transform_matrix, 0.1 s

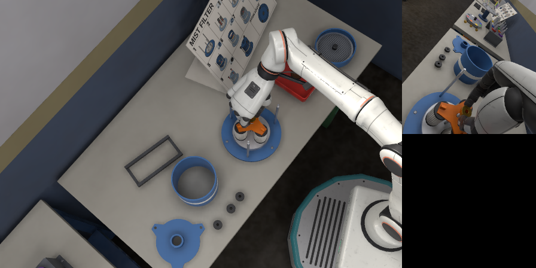R 574 -173 1013, 0 0 -100, 50 87 0, 7, tips 21 47 176, 22 87 178, 9 63 89, -14 60 80, -31 59 72. Camera 474 298 2308, 18 -27 -95, -95 -29 -9
matrix: -0.867 0.499 0.000 0.574 0.499 0.867 0.001 -0.173 0.000 0.001 -1.000 1.013; gripper: 0.007; thumb: 0.021 0.047 0.176; index: 0.022 0.087 0.178; middle: 0.009 0.063 0.089; ring: -0.014 0.060 0.080; little: -0.031 0.059 0.072

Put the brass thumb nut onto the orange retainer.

matrix: -0.867 0.499 0.001 0.574 0.499 0.867 0.000 -0.172 -0.001 0.001 -1.000 1.009; gripper: 0.000; thumb: 0.023 0.064 0.171; index: 0.024 0.071 0.173
